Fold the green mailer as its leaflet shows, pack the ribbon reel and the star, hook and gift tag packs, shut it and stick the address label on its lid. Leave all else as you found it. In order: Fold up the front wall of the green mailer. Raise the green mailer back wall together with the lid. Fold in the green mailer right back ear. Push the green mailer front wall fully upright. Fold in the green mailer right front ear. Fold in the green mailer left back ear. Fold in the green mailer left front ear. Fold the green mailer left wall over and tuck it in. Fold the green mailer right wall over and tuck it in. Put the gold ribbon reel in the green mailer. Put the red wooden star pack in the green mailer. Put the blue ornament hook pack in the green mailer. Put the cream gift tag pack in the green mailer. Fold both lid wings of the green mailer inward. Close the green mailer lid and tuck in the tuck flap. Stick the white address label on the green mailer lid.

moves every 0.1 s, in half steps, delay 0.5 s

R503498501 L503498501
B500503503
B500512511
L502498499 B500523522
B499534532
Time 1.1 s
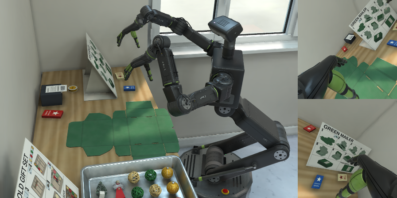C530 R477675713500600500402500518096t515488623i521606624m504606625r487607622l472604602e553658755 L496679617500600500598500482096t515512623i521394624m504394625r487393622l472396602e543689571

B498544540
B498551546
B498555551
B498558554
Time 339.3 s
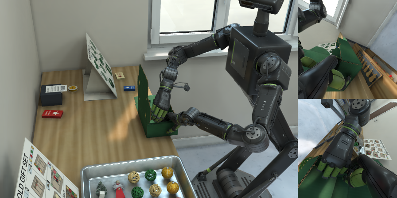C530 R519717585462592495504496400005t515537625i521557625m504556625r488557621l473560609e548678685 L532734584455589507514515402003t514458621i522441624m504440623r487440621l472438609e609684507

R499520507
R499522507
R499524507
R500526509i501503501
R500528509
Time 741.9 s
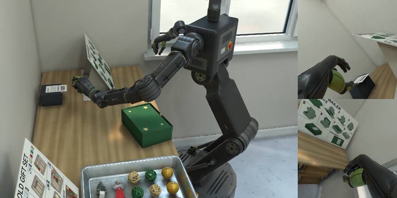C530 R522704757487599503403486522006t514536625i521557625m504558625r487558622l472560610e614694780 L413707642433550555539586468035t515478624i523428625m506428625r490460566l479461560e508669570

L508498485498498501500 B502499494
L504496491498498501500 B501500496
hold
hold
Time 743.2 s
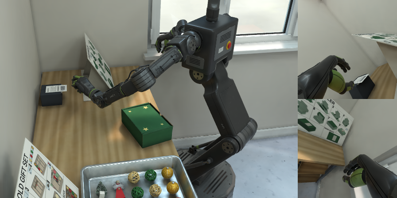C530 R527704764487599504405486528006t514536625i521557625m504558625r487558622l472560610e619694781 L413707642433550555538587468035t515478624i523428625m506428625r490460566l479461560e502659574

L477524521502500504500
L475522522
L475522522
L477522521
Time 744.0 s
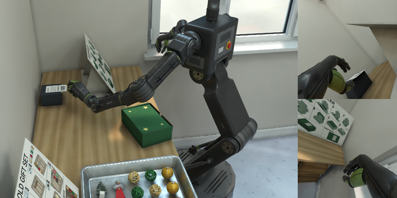C530 R526704764487599504405486528006t514536625i521557625m504558625r487558622l472560610e619694781 L404717649432547556536588470035t515478624i523428625m506428625r490460566l479461560e500678584

hold
hold
hold
hold
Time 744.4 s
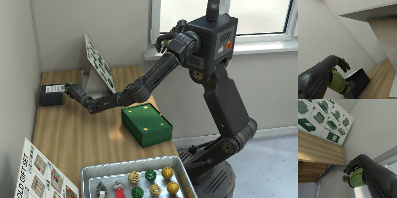C530 R526704764487599504405486528006t514536625i521557625m504558625r487558622l472560610e619694781 L399722653432547556536588470035t515478624i523428625m506428625r490460566l479461560e498683591

L503494501
hold
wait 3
L500498504
L498498505
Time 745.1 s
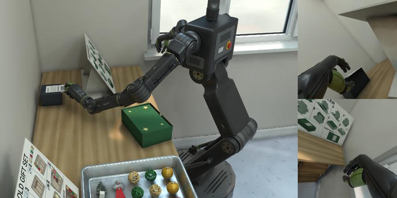C530 R526704764487599504405486528006t514536625i521557625m504558625r487558622l472560610e619694781 L399722653432547556536588470035t515478624i523428625m506428625r490460566l479461560e498683591

L496496506
L495496507
L493498508
L493498508
L495498507
L495496507
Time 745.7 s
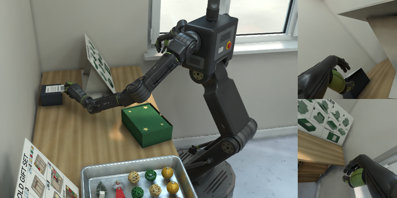C530 R527704764487599504405486528006t514536625i521557625m504558625r487558622l472560610e619694781 L399722654432547556536588470035t515478624i523428625m506428625r490460566l479461560e497684592

L493496508
L493498508
L495498507
L495498507
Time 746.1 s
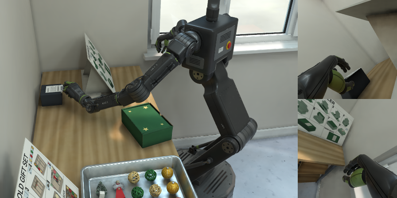C530 R526704764487599504405486528006t514536625i521557625m504558625r487558622l472560610e619694781 L397722655432547556536588470035t515478624i523428625m506428625r490460566l479461560e496684594

L495498507
L495498507500498500500
L495498507
L492496506
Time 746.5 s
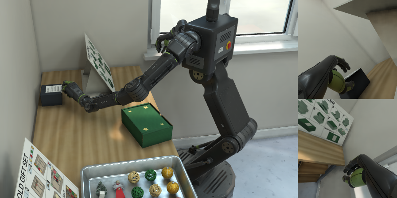C530 R527704764487599504405486528006t514536625i521557625m504558625r487558622l472560610e619694781 L395722657432547556536588470035t515478624i523428625m506428625r490460566l479461560e495685597

L493496508
L495498507
L495498507
L495498507
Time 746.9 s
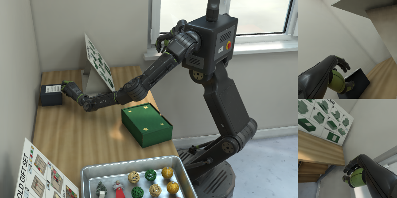C530 R526704764487599504405486528006t514536625i521557625m504558625r487558622l472560610e619694781 L393722658431547556536588470035t515478624i523428625m506428625r490460566l479461560e494686599

L496498504
hold
hold
hold
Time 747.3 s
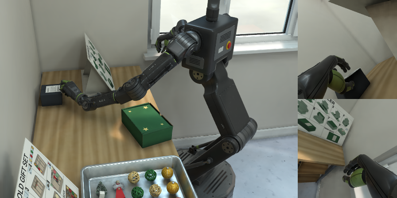C530 R526704764487599504405486528006t514536625i521557625m504558625r487558622l472560610e619694781 L391723660431547555536588470035t515478624i523428625m506428625r490460566l479461560e492686602

Lt500494500i500504500m500504500
hold
Li500504500
Lt500496500i500504500m500504500
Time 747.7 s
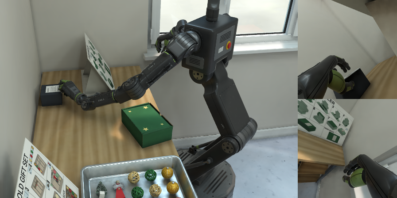C530 R526704764487599504405486528006t514536625i521557625m504558625r487558622l472560610e619694781 L389723661431547555536588470035t515478624i523428625m506428625r490460566l479461560e491686604

Lt500496500i500504500
L503496501t500496500i500504500m500504500
Lt500496500i500504500m500504500
Lt500496500i500504500m500504500
Lt500496500i500504500m500504500
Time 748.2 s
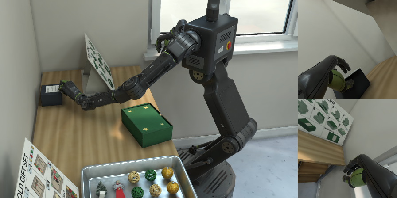C530 R526704764487599504405486528006t514536625i521557625m504558625r487558622l472560610e619694781 L389723661431547555536588470026t515473624i523432625m506432625r490460566l479461560e491686604

Lt500496500i500504500m500504500
Lt500496500i500504500m500504500
Lt500496500i500505500m500504500
Lt500496500i500505500m500504500
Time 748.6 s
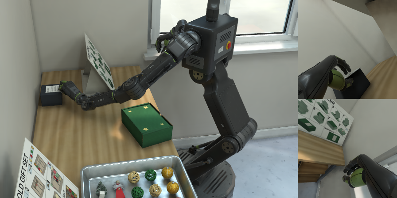C530 R526704764487599504405486528006t514536625i521557625m504558625r487558622l472560610e619694781 L389723661431547555536588470016t515468624i523437625m506437625r490460566l479461560e491686604

Lt499496500i500505500m500504500
Lt499495500i500501500m500499500
Lt500498499i500502499m500501499
Lt501494497i499503498m500504498r500499498l500500498
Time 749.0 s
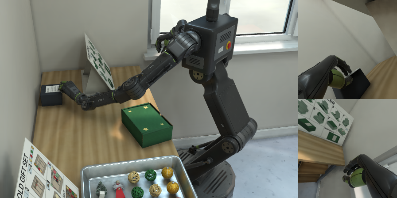C530 R526704764487599504405486528006t514536625i521557625m504558625r487558622l472560610e619694781 L389723661431547555536588470007t516463624i523442625m506442625r490460566l479461560e491686604

Lt501494497i499505498m500506498r500500497
Ll501500497
Lr500500497
Lt501494498r500500497l501499497
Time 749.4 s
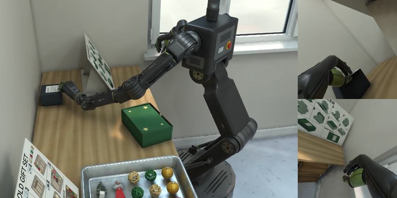C530 R527704764487599504405486528006t514536625i521557625m504558625r487558622l472560610e619694781 L389722661431547555536588471001t515459625i524445626m506443625r490460566l479461560e491686604

hold
Lr499500497l500500498
Ll500500498
Lr500499497l500500498
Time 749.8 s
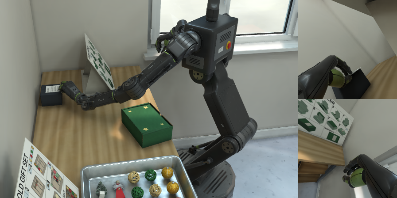C530 R526704764487599504405486528006t514536625i521557625m504558625r487558622l472560610e619694781 L389722661431547555536588471000t515459624i524446625m507444625r491460563l479461557e491686604

hold
Lr500499498l500499498
Lt502490497i499506498m499507497r499499499
L504496500t502486495i498508497m499509496r499499499
L503492501l500499499
L502490499i498508497r500499499
L502486499r500498499
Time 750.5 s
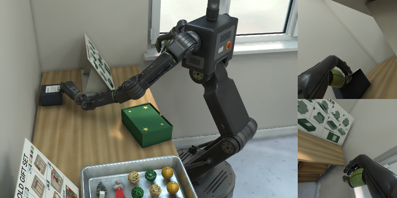C530 R527704764487599504405486528006t514536625i521557625m504558625r487558622l472560610e619694781 L389722661431547555536588471000t515459624i524446625m507444625r491459558l479460553e491686604

L504484498t502486494
L504482498
L502482499
L500480500
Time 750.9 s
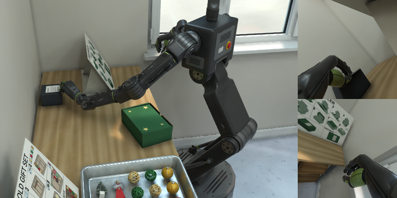C530 R526704764487599504405486528006t514536625i521557625m504558625r487558622l472560610e619694781 L389722661431547555536588470000t515458624i523446625m506445625r490458557l478459551e491686604

L499478498t502483494i499505498m499504498
L504498500i500503499m500502499
Li499504499m500502499
L505498502t500481493i499505498m500503498
